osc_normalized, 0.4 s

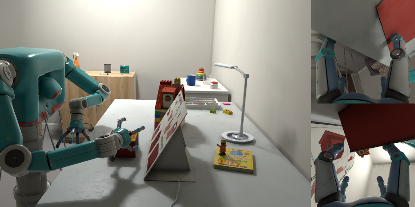R 495 -112 119, 28 95 -10, -43 22 88, 113, tips 0 -64 123, 64 0 123, 0 63 123, -63 0 123. L 222 -12 9, 5 -59 -80, 100 8 1, 126, tips 0 80 119, 78 0 120, 0 -79 120, -79 0 120. Base. Camera 645 -1297 538, -4 97 -23, 100 4 2

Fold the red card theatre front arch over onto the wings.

[0.020, 0.027, -0.006, 0.002, 0.028, 0.140, -0.79, 0.000, 0.000, 0.000, 0.000, 0.000, 0.000, 0.000, 0.000, 0.000, 0.000, 0.000, 0.000, 0.000, 0.000, 0.000, 0.000, 0.000, 0.000, -1.00, 0.000, -0.006, 0.002, 0.000, 0.000, 0.000, 0.000, 0.000, 0.000, 0.000, 0.000, 0.000, 0.000, 0.000, 0.000]
